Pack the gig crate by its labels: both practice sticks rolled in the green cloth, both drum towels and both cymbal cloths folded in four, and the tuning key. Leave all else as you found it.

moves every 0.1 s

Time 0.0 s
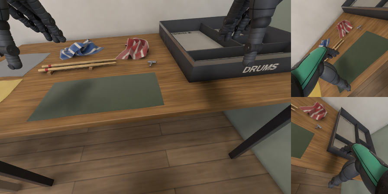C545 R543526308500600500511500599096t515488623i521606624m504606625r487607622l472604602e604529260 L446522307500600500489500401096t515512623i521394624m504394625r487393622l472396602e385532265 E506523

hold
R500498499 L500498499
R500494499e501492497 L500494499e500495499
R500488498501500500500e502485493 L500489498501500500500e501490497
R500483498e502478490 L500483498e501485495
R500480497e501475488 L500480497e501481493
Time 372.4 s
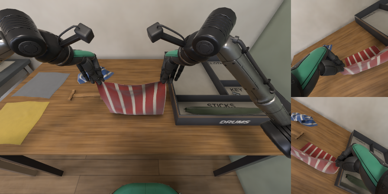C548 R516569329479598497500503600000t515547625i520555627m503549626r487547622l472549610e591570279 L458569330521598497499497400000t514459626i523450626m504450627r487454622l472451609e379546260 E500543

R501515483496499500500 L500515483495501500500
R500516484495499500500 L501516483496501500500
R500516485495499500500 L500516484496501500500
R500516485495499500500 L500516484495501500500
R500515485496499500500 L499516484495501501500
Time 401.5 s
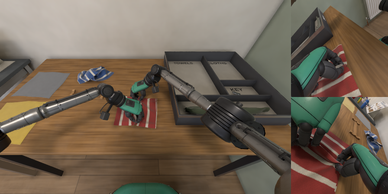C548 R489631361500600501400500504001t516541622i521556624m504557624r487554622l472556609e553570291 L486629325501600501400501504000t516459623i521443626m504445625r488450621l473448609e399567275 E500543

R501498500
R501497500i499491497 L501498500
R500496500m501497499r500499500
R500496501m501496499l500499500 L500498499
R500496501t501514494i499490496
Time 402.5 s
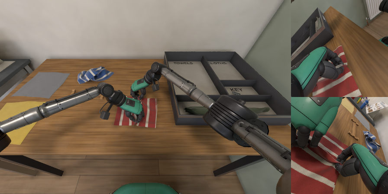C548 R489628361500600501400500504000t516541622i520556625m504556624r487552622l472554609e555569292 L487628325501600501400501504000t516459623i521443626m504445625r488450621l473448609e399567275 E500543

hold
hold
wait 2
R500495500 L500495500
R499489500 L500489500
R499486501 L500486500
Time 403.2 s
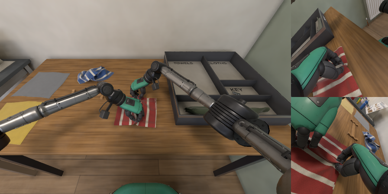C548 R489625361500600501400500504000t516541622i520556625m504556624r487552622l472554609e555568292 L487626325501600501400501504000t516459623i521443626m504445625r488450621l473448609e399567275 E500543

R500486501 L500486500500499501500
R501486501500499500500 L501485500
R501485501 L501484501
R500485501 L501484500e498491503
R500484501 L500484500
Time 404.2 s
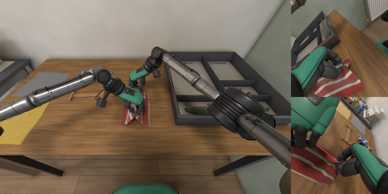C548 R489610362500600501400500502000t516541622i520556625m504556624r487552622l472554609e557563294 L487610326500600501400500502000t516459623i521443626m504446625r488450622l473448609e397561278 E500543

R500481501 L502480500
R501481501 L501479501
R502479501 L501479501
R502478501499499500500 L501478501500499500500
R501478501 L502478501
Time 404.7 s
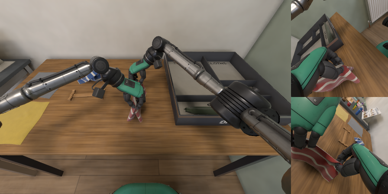C548 R489600363500600500400500502000t516541622i520556625m504556624r487552622l472554609e558560296 L488600326500600501400500501000t516459623i521443626m504446625r488450622l473448609e397557280 E500543

R500478501 L502478501
R501476502 L503477501
R501476503 L503476501
R502475504 L502475502
R501475504500499500500 L502476502e502488506
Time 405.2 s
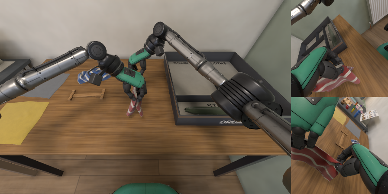C548 R490588364500600500400500501000t516541622i520556625m504556624r487552622l472554609e557554297 L489588327500600501400500501000t516459623i521443626m504446625r488450622l473448609e398554282 E500543

R501474504 L502475502
R500474503e499483504 L503474502500499500500i499513495
R501475503 L502476502
R501483502 L502484501
L501493500
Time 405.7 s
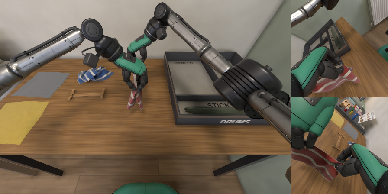C548 R490576365500600500400500500000t516541622i520556625m504556624r487552622l472554609e556546299 L490576328500600501400500500000t515459623i521443626m504446625r488450622l473448609e400548285 E500543

hold
hold
hold
hold
hold
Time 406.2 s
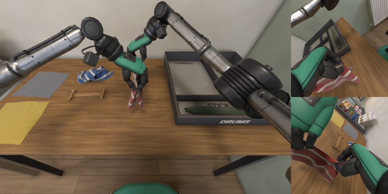C548 R490576365500600500400500500000t516541622i520556625m504556624r487552622l472554609e556546299 L490576328500600501400500500000t515459623i521443626m504446625r488450622l473448609e400548285 E500543

hold
hold
hold
hold
hold
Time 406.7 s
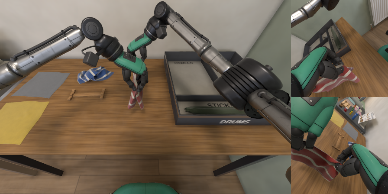C548 R490576365500600500400500500000t516541622i520556625m504556624r487552622l472554609e556546299 L490576328500600501400500500000t515459623i521443626m504446625r488450622l473448609e400548285 E500543

R501499500 L500499499
Re501503501 L500498499e500501501
R500498500e502506503 Le500504503
Re502509504 Le500508505
Re503511505 Le500511506
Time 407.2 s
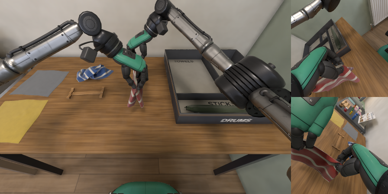C548 R490573364500600500400500500000t516541622i520556625m504556624r487552622l472554609e557545299 L490573327500600501400500500000t515459623i521443626m504446625r488450622l473448609e400547285 E500543

Re503512506 Le500512507
R500498500e503514507 Le500514508
Re502514508 Le501514509
Re502515508 L500498499e501515509
Re502515508 Le502516510
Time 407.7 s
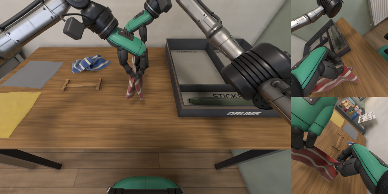C551 R490561359500600500400500501000t516541622i520556625m504556624r487552622l472554609e558541298 L490561322500600501400500500000t515459623i521443626m504446625r488449622l473448609e400542284 E500543

Re501514508 Le502515510
R500498500e501513508 Le502514509
R500498500e501512507 L500499500e502512509
Re501511506 Le502512508
R500499500 L500500499
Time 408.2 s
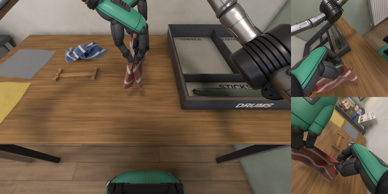C554 R490549354500600500400500501000t516541622i520556625m504556624r487552622l472554609e559535297 L490549317500600501400500500000t515459623i521443626m504446625r488449622l473448609e401537284 E500543

R500499500e500505503 L500500499e501506504
R500499499
R500501499
hold
hold
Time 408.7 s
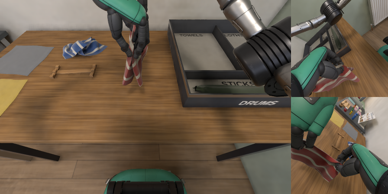C555 R490546353500600500400500501000t516541622i520556625m504556624r487552622l472554609e559534296 L490546316500600501400500500000t515459623i521443626m504446625r488449622l473448609e401536283 E500543

hold
hold
hold
B500497500
B501487500
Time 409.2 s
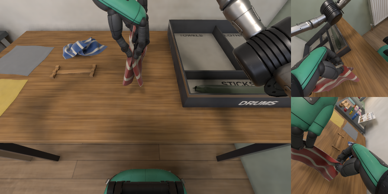C555 R490546353500600500400500501000t516541622i520556625m504556624r487552622l472554609e559534296 L490546316500600501400500500000t515459623i521443626m504446625r488449622l473448609e402536283 E500543

B501472500
B502457500
B502447499
B502441499
B502440500
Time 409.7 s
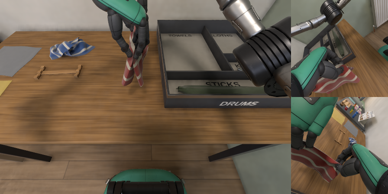C555 R490546353500600500400500501000t516541622i520556625m504556624r487552622l472554609e558534296 L490546316500600501400500500000t515459623i521443626m504446625r488449622l473448609e401536283 E500543

B502443500
B502452500
B501465500
B501482500
hold
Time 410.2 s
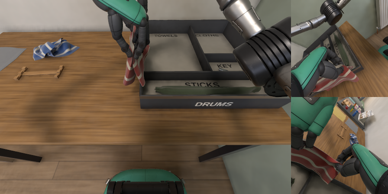C555 R490546353499600500400499501000t516541622i520556625m504556624r487552622l472554609e557534296 L490546316499600501400499500000t515459623i521443626m504446625r488449622l473448609e400536283 E500543

hold
hold
hold
hold
hold
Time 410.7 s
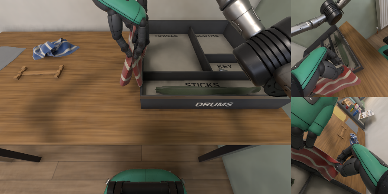C555 R490546353500600500400500501000t516541622i520556625m504556624r487552622l472554609e558534296 L490546316500600501400500500000t515459623i521443626m504446625r488449622l473448609e401536283 E500543

hold
L499500500
hold
hold
L500500499
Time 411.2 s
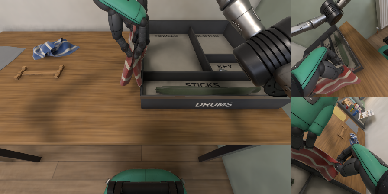C555 R490546353500600500400500501000t516541622i520556625m504556624r487552622l472554609e558534296 L490546316500600501400500500000t515459623i521443626m504446625r488449622l473448609e401536284 E500543

hold
hold
hold
hold
hold
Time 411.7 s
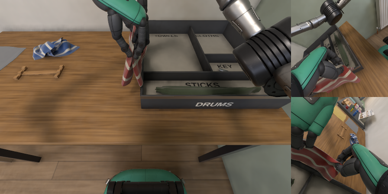C555 R490546353500600500400500501000t516541622i520556625m504556624r487552622l472554609e559534296 L490546316500600501400500500000t515459623i521443626m504446625r488449622l473448609e401536283 E500543

hold
hold
hold
hold
hold
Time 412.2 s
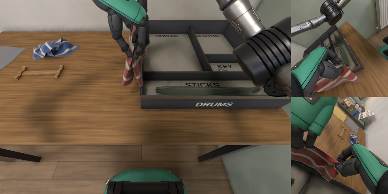C555 R490546353500600500400500500000t516541622i520556625m504556624r487552622l472554609e559534296 L490546316500600501400500500000t515459623i521443626m504446625r488449622l473448609e401536283 E500543

hold
hold
hold
hold
hold
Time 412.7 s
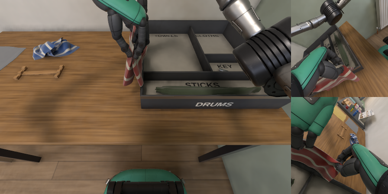C555 R490546353500600500400500500000t516541622i520556625m504556624r487552622l472554609e559534296 L490546316500600501400500500000t515459623i521443626m504446625r488449622l473448609e401536283 E500543

hold
hold
hold
hold
hold
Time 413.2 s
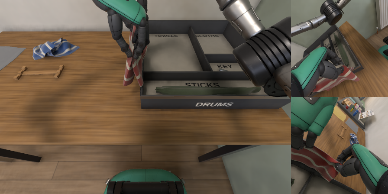C555 R490546353500600500400500500000t516541622i520556625m504556624r487552622l472554609e559534296 L490546316500600501400500500000t515459623i521443626m504446625r488449622l473448609e401536283 E500543

hold
hold
hold
hold
hold
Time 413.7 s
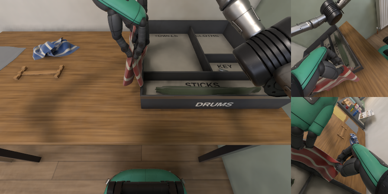C555 R490546353500600500400500500000t516541622i520556625m504556624r487552622l472554609e559534296 L490546316500600501400500500000t515459623i521443626m504446625r488449622l473448609e401536283 E500543

hold
hold
hold
hold
hold
